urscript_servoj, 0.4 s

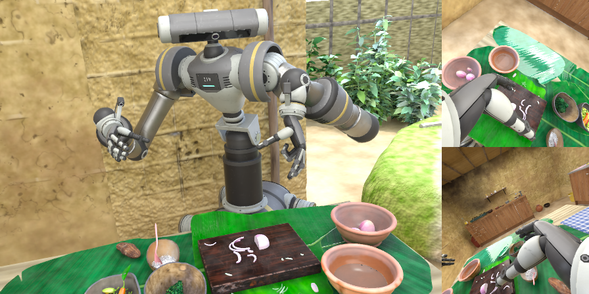R joints 45 23 -17 120 -112 60 -129, 585 -5 297, -17 92 -35, 98 20 5, 81, tips 13 -10 103, 18 89 104, 3 89 105, -11 90 102, -24 88 86. L joints 9 58 32 139 -120 100 -39, 499 363 271, 62 -49 -62, 2 -78 63, 81, tips 13 11 103, 20 -89 104, 5 -89 105, -9 -34 56, -18 -33 50. Torso joints 180. Camera 1208 682 569, -79 -53 -31, -53 84 -8
servoj([0.7814, 0.4036, -0.3021, 2.0955, -1.9505, 1.0523, -2.2460]) # right
rq_move(0) # right
set_thumb([0.013, -0.010, 0.103]) # right
set_index([0.018, 0.089, 0.104]) # right
set_middle([0.003, 0.089, 0.105]) # right
set_ring([-0.011, 0.090, 0.102]) # right
set_little([-0.024, 0.088, 0.086]) # right
servoj([0.1609, 1.0152, 0.5576, 2.4268, -2.0924, 1.7520, -0.6877]) # left
rq_move(0) # left
set_thumb([0.013, 0.011, 0.103]) # left
set_index([0.020, -0.089, 0.104]) # left
set_middle([0.005, -0.089, 0.105]) # left
set_ring([-0.009, -0.034, 0.056]) # left
set_little([-0.018, -0.033, 0.050]) # left
set_torso([0.180])

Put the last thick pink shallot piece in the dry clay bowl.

servoj([0.7791, 0.4039, -0.3017, 2.0960, -1.9495, 1.0515, -2.2472]) # right
servoj([0.4255, 1.0240, 0.1554, 2.4097, -2.1357, 1.7687, -0.4776]) # left
set_thumb([0.013, 0.010, 0.103]) # left
set_little([-0.018, -0.033, 0.051]) # left
